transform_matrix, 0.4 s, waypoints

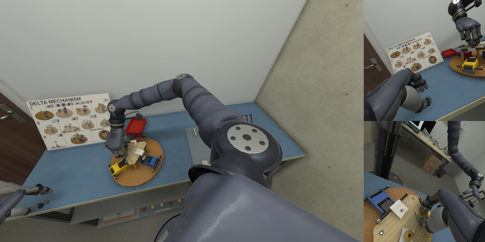R 503 -163 126, 0 -1 -100, -47 88 -1, 12, tips 14 33 124, 24 61 125, 6 59 125, -10 41 65, -21 39 58. L 613 144 100, -1 -47 -88, -68 65 -34, 20, tips 15 -30 124, 21 -64 126, 4 -64 125, -12 -65 122, -27 -67 110. Base. Head -55 46. Camera 97 -65 663, 40 -58 -72, -82 -57 0
right matrix: -0.880 -0.474 -0.002 0.503 -0.474 0.880 -0.014 -0.163 0.009 -0.011 -1.000 0.126; gripper: 0.012; thumb: 0.014 0.033 0.124; index: 0.024 0.061 0.125; middle: 0.006 0.059 0.125; ring: -0.010 0.041 0.065; little: -0.021 0.039 0.058
left matrix: -0.735 -0.678 -0.007 0.613 -0.596 0.652 -0.469 0.144 0.322 -0.341 -0.883 0.100; gripper: 0.020; thumb: 0.015 -0.030 0.124; index: 0.021 -0.064 0.126; middle: 0.004 -0.064 0.125; ring: -0.012 -0.065 0.122; little: -0.027 -0.067 0.110
base: 0.000 0.000 0.000
head: -0.968 0.798

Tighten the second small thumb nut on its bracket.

right matrix: -0.970 0.243 0.004 0.502 0.243 0.970 -0.008 -0.163 -0.006 -0.007 -1.000 0.126; gripper: 0.000; thumb: 0.018 0.057 0.115; index: 0.021 0.049 0.121; middle: 0.006 0.048 0.120; ring: -0.010 0.041 0.061; little: -0.021 0.039 0.055
left matrix: -0.736 -0.677 -0.006 0.613 -0.596 0.652 -0.468 0.143 0.321 -0.341 -0.884 0.101; gripper: 0.019; little: -0.027 -0.068 0.110
